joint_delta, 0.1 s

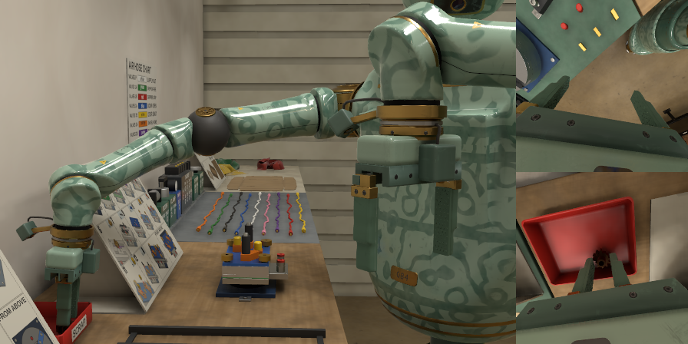R joints 90 21 -114 39 -98 77 -153, 645 -288 33, 9 -3 -100, -52 -85 -2, 28. L joints 105 56 -88 116 138 -119 13, 423 254 233, 1 1 -100, -100 -3 -1, 108. Torso joints 353. Base. Camera 866 659 384, -53 -84 -12, -84 54 0

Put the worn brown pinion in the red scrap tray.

R530522494549493514517500 L500500500501500500500500 B500500500
